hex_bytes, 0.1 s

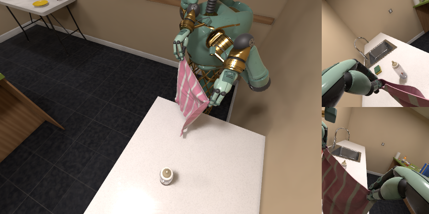R 90 406 544, 10 87 -48, -77 -24 -60, 0, tips 12 35 106, 19 41 105, 3 41 107. L 174 408 306, -20 97 -13, 30 19 93, 0, tips 16 -44 101, 14 -51 107, 4 -38 102. Camera 714, 0 82 57, 100 0 0

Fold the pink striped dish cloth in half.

7DA81882480D7F9806FFF80080080080080080080080080081B7F38378007F27F4FE8800800800800800800800800800
